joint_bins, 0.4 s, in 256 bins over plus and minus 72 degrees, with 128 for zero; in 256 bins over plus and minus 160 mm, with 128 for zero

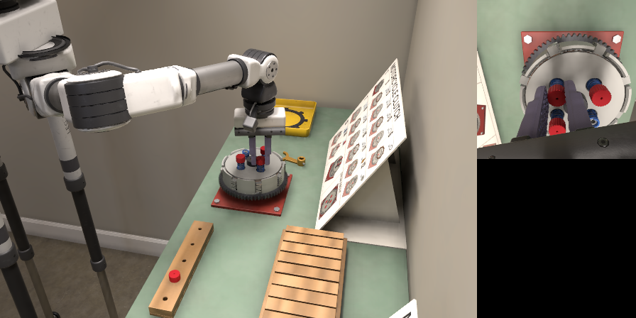R joints 46 107 -93 111 -76 81 141, 698 81 116, 1 -1 -100, -98 -22 -1, 20. Torso joints 643. Base. Camera 895 -813 685, -23 82 -53, 97 25 -3

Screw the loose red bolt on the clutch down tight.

128 129 127 128 128 126 140 79 128 128 128 128
